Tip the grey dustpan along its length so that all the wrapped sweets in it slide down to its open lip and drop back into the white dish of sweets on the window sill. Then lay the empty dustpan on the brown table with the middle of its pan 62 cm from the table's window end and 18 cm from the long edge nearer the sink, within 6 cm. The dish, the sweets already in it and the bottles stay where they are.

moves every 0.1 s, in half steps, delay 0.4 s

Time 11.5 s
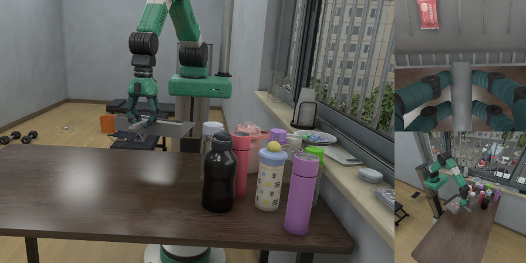C516 R460559504499600496596500472015t519486646i518517646m482517646r482486645e477448562

R599444505497536501500
R610464498496536503500
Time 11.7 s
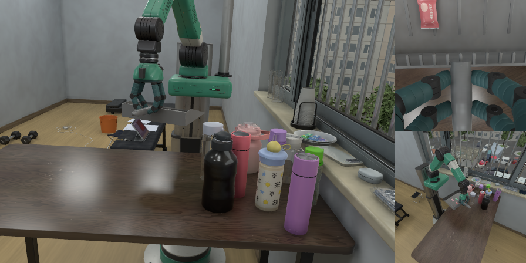C516 R464552506499600496594500465015t519486646i518517646m482517646r482486645e479445565

R615476493496536503500
R617488490498536504500
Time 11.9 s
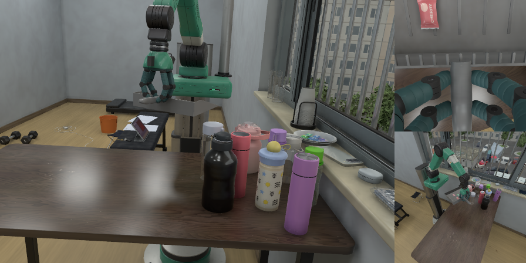C516 R472543508498600495589500454015t519486646i518517646m482517646r482486645e484439571

R615494484496534503500
R616502483496532503500
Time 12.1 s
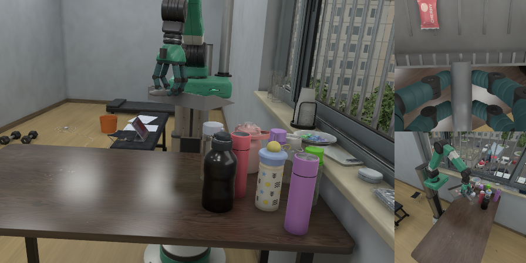C516 R482538508496600494582500443015t519486646i518517646m482517646r482486645e489435574

R616506483495532504500
R616510483497534505500
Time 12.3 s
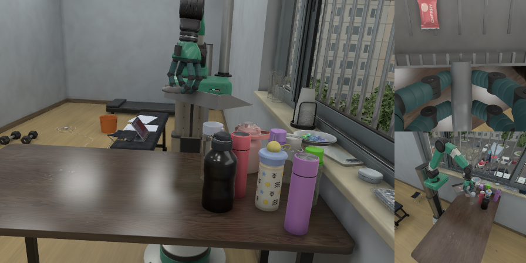C516 R494536508493600493574501433015t519486646i518517646m482517646r482486645e496434576

R617512481497534505500
R611514482497532505500
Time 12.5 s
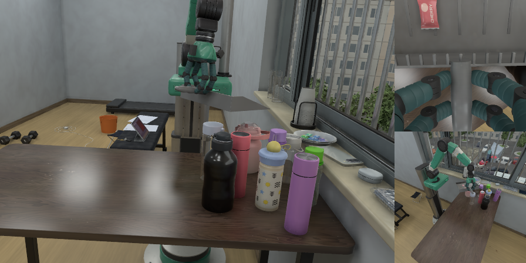C516 R505536506490599492566500425015t519486646i518517646m482517646r482486645e502434575

R602514484497528505500
R584514486497524505500
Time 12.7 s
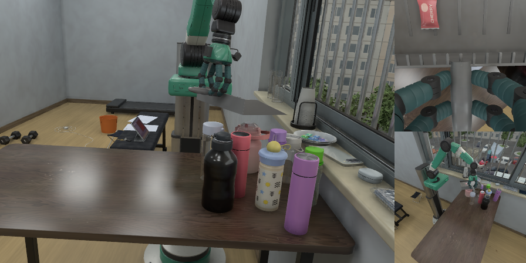C516 R517537504487599492557501418015t519486646i518517646m482517646r482486645e508436574

R567514488498518504500
R545510492497512501500
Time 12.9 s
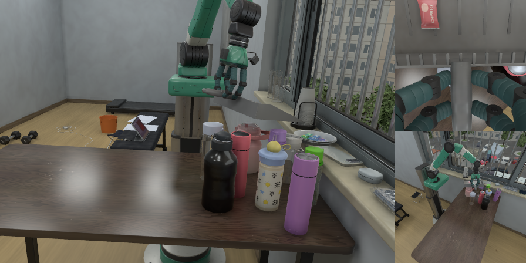C516 R529538502483598492547501411015t519486646i518517646m482517646r482486645e516440571

R528504494498508499500
R513500498
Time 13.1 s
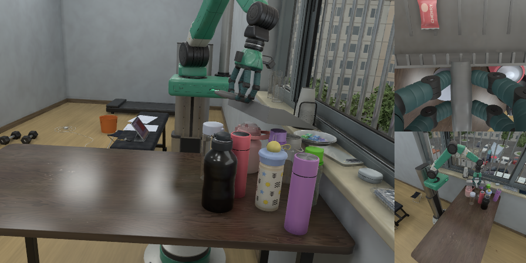C516 R539540501480598493538501407015t519486646i518517646m482517646r482486645e523444568

hold
hold
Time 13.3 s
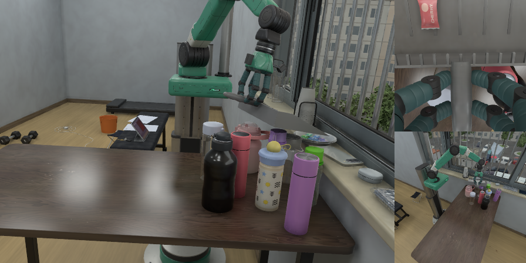C516 R545541500478597494532501405015t519486646i518517646m482517646r482486645e528448566

Rt500532480r500540475
R500498500499500497500
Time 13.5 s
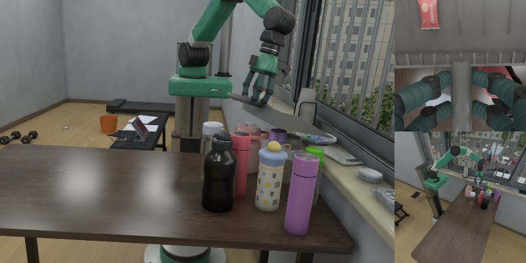C516 R548542499477597493530500405015t519486646i518517646m482517646r482486645e530450565

hold
hold
R506496501499500502500
